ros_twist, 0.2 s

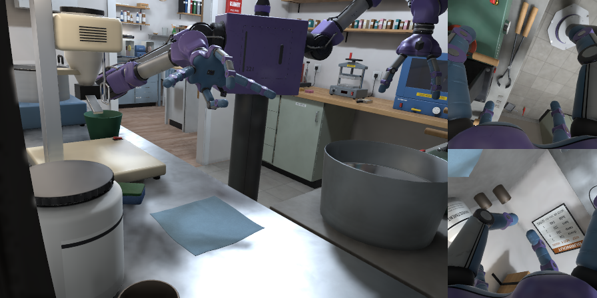R 603 -299 292, 93 14 -34, 32 16 93, 30, tips 0 -25 179, 146 0 157, 0 25 179, -146 0 157. L 444 406 299, 0 0 -100, 0 -100 0, 195, tips 0 110 179, 110 0 179, 0 -110 179, -110 0 179. Camera 1398 -534 414, -91 27 -31, 27 96 7

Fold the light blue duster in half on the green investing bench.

right_twist: {linear: {x: 0.041, y: -0.038, z: -0.059}, angular: {x: 0.25, y: 0.16, z: -0.28}}
right_gripper: {position: 0.030}
right_thumb: {thumb_x: 0.000, thumb_y: 0.000, thumb_z: 0.000}
right_index: {index_x: 0.000, index_y: 0.000, index_z: 0.000}
right_middle: {middle_x: 0.000, middle_y: 0.000, middle_z: 0.000}
right_ring: {ring_x: 0.000, ring_y: 0.000, ring_z: 0.000}
left_twist: {linear: {x: 0.000, y: 0.000, z: 0.000}, angular: {x: 0.00, y: 0.00, z: 0.00}}
left_gripper: {position: 0.195}
left_thumb: {thumb_x: 0.000, thumb_y: 0.000, thumb_z: 0.000}
left_index: {index_x: 0.000, index_y: 0.000, index_z: 0.000}
left_middle: {middle_x: 0.000, middle_y: 0.000, middle_z: 0.000}
left_ring: {ring_x: 0.000, ring_y: 0.000, ring_z: 0.000}
